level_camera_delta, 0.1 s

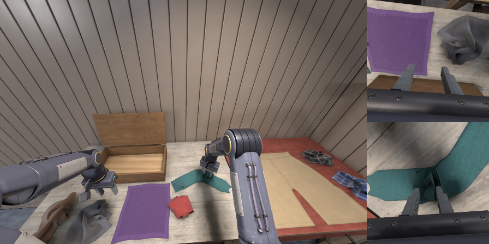R 162 732 478, 0 100 0, -88 0 48, 31. L -339 574 282, 1 100 0, -100 1 -7, 51. Base. Camera 796, 0 56 83, 100 0 0

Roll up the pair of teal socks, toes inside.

R502505500500500500495 L500500500 B500500500
